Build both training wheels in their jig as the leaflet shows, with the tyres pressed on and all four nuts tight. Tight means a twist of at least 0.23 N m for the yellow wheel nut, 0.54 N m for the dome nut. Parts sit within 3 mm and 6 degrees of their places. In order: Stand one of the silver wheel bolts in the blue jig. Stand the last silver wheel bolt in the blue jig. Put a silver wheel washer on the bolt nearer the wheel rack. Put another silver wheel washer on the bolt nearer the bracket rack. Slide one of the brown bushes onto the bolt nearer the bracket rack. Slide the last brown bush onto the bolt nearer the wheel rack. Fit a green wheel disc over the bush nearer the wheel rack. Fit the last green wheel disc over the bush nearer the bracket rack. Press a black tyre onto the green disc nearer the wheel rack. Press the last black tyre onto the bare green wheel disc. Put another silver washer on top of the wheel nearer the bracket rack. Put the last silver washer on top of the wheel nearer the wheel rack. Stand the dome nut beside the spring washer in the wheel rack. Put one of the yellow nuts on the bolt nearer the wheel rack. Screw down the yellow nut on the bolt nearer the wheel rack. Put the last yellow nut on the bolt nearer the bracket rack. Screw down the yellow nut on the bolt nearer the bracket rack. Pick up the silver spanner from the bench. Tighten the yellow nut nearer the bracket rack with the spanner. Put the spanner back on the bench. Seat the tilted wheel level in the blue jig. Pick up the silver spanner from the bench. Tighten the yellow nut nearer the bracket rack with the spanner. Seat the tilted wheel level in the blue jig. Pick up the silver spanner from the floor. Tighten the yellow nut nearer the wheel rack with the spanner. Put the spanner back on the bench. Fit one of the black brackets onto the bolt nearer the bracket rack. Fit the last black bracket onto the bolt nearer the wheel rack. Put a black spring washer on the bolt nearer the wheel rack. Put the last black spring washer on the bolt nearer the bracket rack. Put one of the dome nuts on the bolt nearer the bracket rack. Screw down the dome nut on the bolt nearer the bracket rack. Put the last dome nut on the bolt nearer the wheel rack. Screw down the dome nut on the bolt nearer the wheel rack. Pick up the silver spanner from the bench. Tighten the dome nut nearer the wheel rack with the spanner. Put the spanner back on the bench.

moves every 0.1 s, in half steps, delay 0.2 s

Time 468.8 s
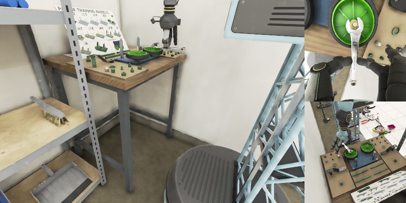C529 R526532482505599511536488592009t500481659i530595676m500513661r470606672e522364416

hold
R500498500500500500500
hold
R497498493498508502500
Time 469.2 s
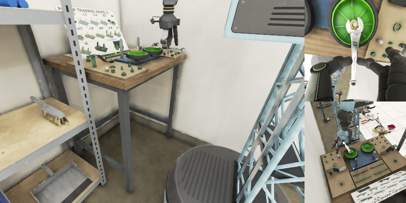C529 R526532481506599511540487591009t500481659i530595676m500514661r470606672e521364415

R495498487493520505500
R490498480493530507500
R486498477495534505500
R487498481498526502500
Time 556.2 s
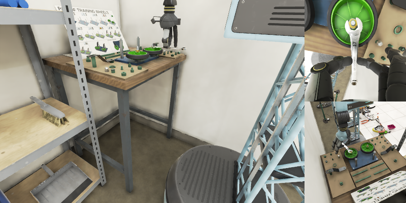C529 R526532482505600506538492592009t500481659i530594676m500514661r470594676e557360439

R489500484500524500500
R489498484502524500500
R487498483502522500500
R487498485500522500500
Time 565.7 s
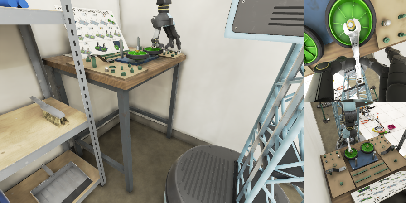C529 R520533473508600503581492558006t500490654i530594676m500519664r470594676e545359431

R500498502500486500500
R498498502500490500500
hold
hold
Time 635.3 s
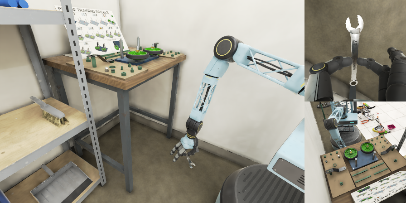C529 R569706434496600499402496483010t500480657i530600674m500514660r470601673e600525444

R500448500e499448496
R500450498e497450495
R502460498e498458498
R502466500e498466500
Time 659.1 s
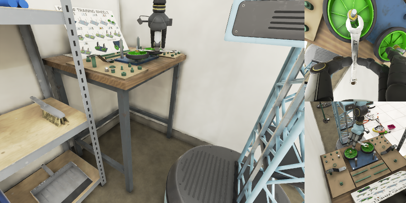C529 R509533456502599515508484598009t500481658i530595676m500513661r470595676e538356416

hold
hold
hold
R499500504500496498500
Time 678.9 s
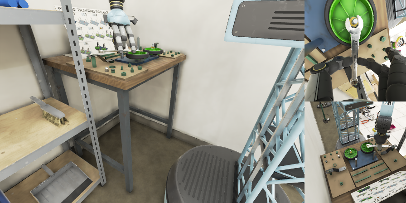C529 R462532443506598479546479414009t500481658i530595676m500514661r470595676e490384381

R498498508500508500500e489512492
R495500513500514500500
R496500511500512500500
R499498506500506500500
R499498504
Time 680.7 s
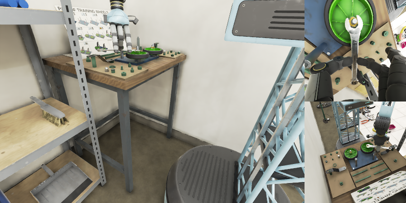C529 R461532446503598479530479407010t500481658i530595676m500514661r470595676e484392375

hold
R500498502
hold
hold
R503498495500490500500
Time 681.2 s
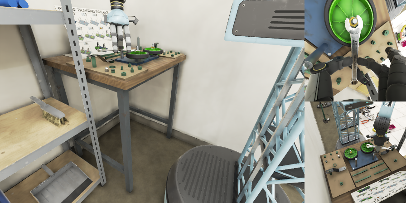C529 R460532447503598478530479407009t500481658i530595676m500514661r470595676e484392375

R506498489500482500500
R504498489500486500500
hold
hold
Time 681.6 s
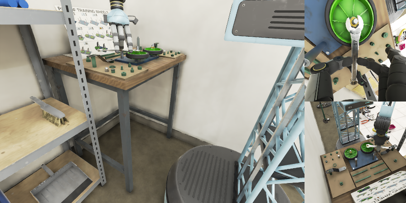C529 R461532445504598479537479410009t500481658i530595676m500514661r470595676e485391375

hold
hold
R501498496500496500500
R502498492500494500500
hold
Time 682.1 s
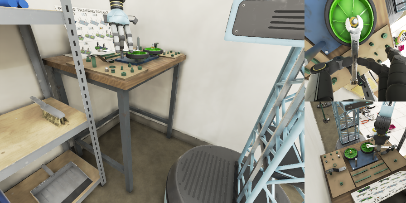C529 R461532445504598479538479410009t500481658i530595676m500514661r470595676e485391374

hold
R502500500
hold
hold
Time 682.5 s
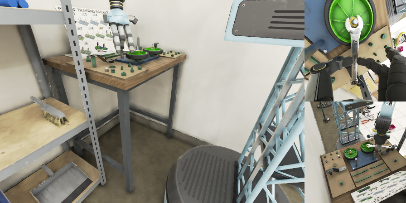C529 R461532444505598479540479411009t500481658i530595676m500514661r470595676e485390374

hold
R503498495500494500500
R506498489500486500500
R506498491
hold
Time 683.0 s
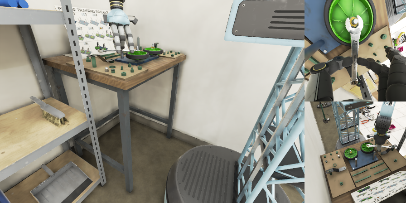C529 R462532443505598479543479412009t500481658i530595676m500514661r470595676e485390373

R502500500500500498500
hold
R500500500500500500500
hold
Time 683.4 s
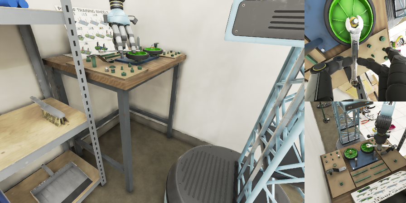C529 R463532443507598479546479414009t500481658i530595676m500514661r470595676e485390373

R500498500
hold
hold
R500494500
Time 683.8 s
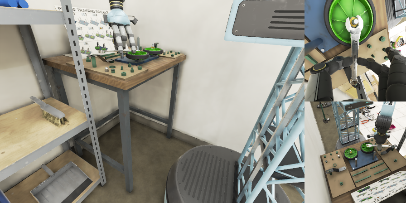C529 R462532443506598479546479414009t500481658i530595676m500514661r470595676e485390373

R500492500
hold
hold
R500498500
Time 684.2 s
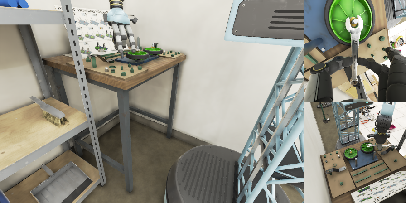C529 R462531443506598479546479414009t500481658i530595676m500514661r470595676e486389373

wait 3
R500494500
R502490498500498500500
R508490491500486500500e505494487
R514496482500474500500
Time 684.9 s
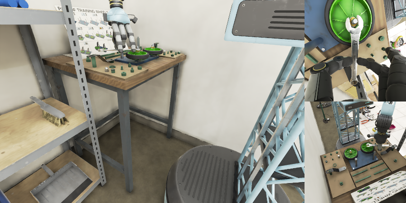C529 R462530442506598479546479414009t500481658i530595676m500514661r470595676e486388373

R515500476500466500500
R517500477500466500500
R520498482500466500500
R520498482500466500500
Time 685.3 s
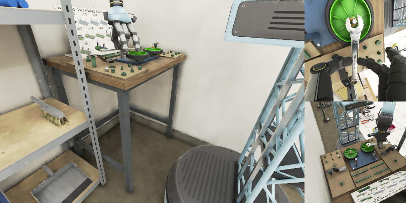C529 R466530438510598481563479425009t500481658i530595676m500514661r470595676e488386370

R518498483502470498500
R515500485504476499500
R513500484504480501500
R513500486504480501500
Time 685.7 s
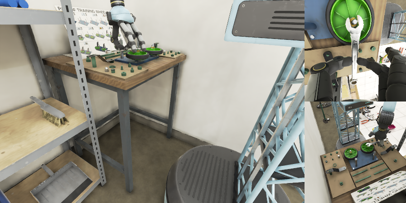C529 R469530435514598485577480440009t500481658i530595676m500514661r470595676e490383367

R515500487502478500500
R517500485502476500500
R519500486500476500500
R519498486500476500500
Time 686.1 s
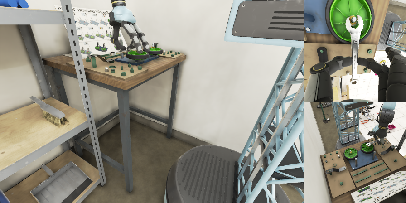C529 R472530432515598489586481453009t500481658i530595676m500514661r470595676e492380364

R519498487500476500500
R521500488500476500500
R523500488500476498500
R520498490500476498500t500507497m500485490
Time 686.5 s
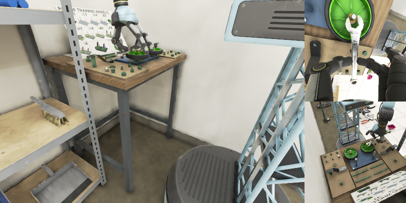C529 R477530430517598491593481468009t500481658i530595676m500514661r470595676e495377363

R522500490500476500500
R524500495500476500500
R524502495500478500500
R519500496500478500500
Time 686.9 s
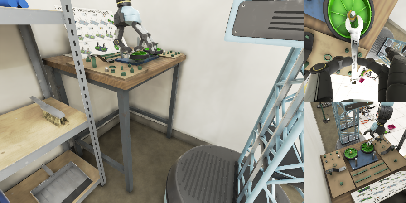C529 R481530428518598495597481485009t500481659i530595676m500513661r470595676e498374363

R513500496
hold
hold
hold
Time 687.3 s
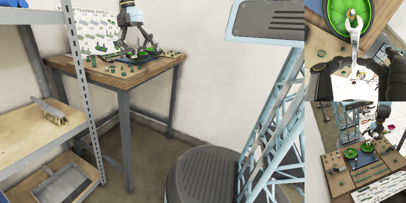C529 R484530428519598496598481494009t500480659i530595676m500513660r470595676e499373363

hold
R502506500502498513500m500487492
R504512501503498523500
R506508501502500521500
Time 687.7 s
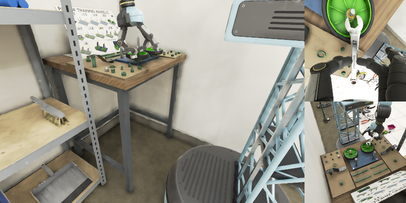C529 R484531427516599497598484495009t500480659i530595676m500513660r470595676e500372364

hold
Rt500509495
hold
hold
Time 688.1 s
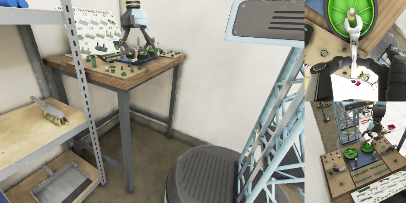C529 R484532427507600498600493494009t500480660i530595676m500512659r470595676e504368369

Rt500510494m500489494
hold
hold
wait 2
R502500500498500508500
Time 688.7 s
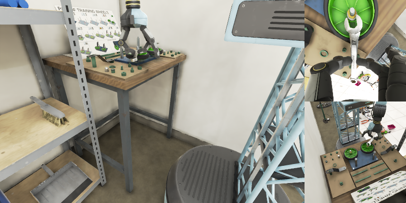C529 R484532428507600498600493494009t500480660i530595676m500512659r470595676e504368369

R504502501498500518500
R508500502498500522500
R506498501495500524500t500510493m500490495
R504498499495500524500e547472569
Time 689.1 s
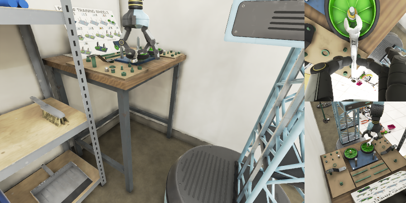C529 R485533428498600497600502495009t500480660i530595676m500512659r470595676e509364377

R506498501496500522500
R504498501497500514500
hold
hold
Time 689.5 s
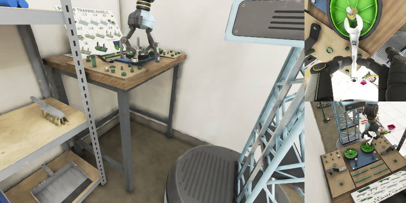C529 R485533428485599494599515495009t500481659i530595676m500513660r470595676e517359388

hold
hold
hold
hold
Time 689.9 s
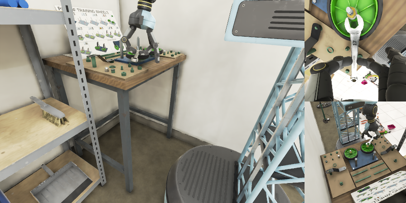C529 R485533428484599494599515494009t500481659i530595676m500513660r470595676e517359389

R507496497498502491500
R515492497495504485500
R518490493494506480500
R521490498494508480500
R529494510497512485500
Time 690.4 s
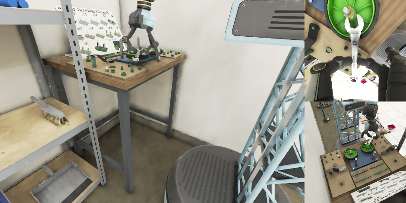C529 R487532427490599492599509492009t500481659i530595676m500513660r470595676e514361383

R536498522499518494500
R543500529500522498500
R544500535500522500500
R544502544500524500500e500504529
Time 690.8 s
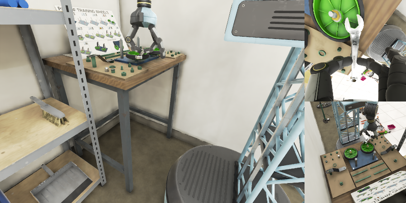C529 R493531429497599490598501482009t500481659i530595676m500513660r470595676e513361382

R548502557500526500500
R550504563500530500500
R548506565500530498500
R543514560500524498500
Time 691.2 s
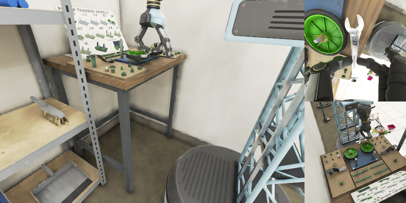C529 R502531439495599491594501465009t500481659i530595676m500513660r470595676e513363390

R536520556500520500500
R534524554502518500500
R532530551502516500500
R522552535502510498500
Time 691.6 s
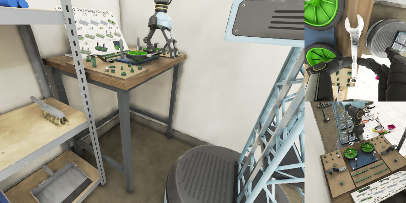C529 R511535451494599491586500449009t500481659i530595676m500513660r470595676e511367400

R513572519505506497500
R505562505507504495500
R504534501507502495500
R502510498
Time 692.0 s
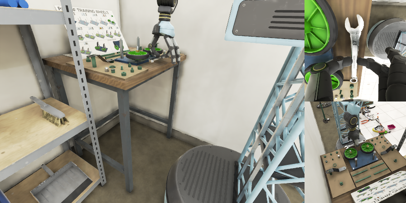C529 R515546458495600493583500444009t500481659i530595676m500513660r470595676e507375410

hold
hold
hold
Rt500507495m500491496
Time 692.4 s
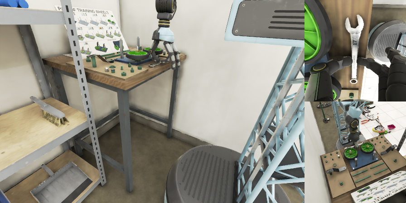C529 R515549458497600496582500443009t500481659i530595676m500513660r470595676e506376410

Rt500502499m500497499
R500500500t500499500m500501500
hold
Rt500498500
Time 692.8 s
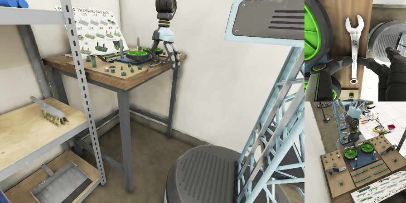C529 R515549458497600496582500443009t500481659i530595676m500514661r470595676e506376410

Rt500498500i500504498m500503500r500504498
Rt500495500i500515492m500506500r500515492
Rt500493500i500517491m500509500r500517491
Ri500516490r500521487
Rt500497499i500516489m500505499r500517488
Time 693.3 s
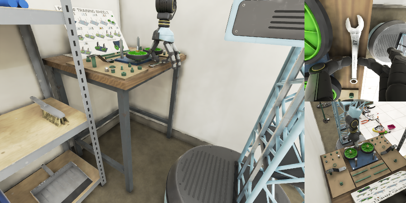C529 R515549458497600496582500443019t500477658i530607670m500519661r470606670e506376410

Ri500513490r500512491
Rr500507494
Ri500503497
Ri500503497
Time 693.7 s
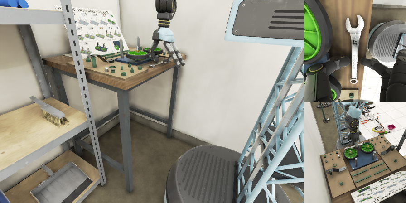C529 R515549458497600496582500443027t500474657i530622659m500524660r470623658e506376410

hold
Ri500504496
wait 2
R500504502503496495500i500504496
R499506504504494489500
R498506502504496489500
hold
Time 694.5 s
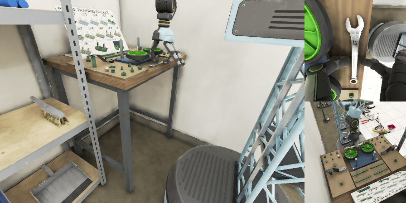C529 R515549458499600497583499445027t500474657i530622660m500524660r470624657e503378408

hold
hold
hold
hold
